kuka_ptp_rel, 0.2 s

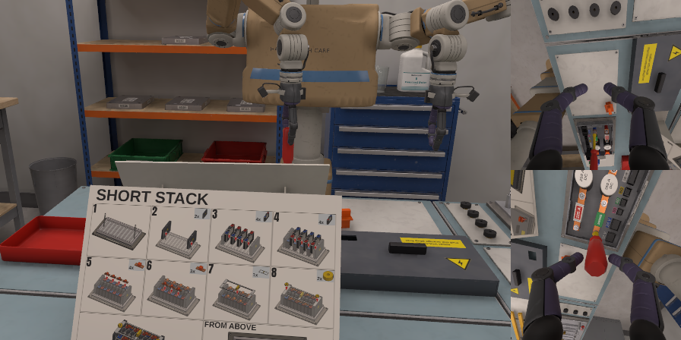R joints 125 -8 -123 104 -46 25 6, 322 -42 219, 0 -1 -100, -96 -27 0, 38, tips 0 -27 146, 0 27 146. L joints 119 48 -119 117 -75 13 -25, 348 332 226, 0 0 -100, 100 0 0, 24, tips 0 20 146, 0 -20 146. Torso joints 628. Base. Camera 1551 25 537, -94 -12 -32, -13 99 1

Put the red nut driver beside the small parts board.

R: PTP_REL {A1 1.25, A2 -0.49, A3 -1.21, A4 0.08, A5 1.95, A6 0.87, A7 -23.30}
R: GRIP(37.8)
L: PTP_REL {A1 0.35, A2 -0.03, A3 0.13, A4 0.00, A5 -0.25, A6 0.38, A7 0.01}
L: GRIP(24.3)
SET_torso({t1 -2.4})
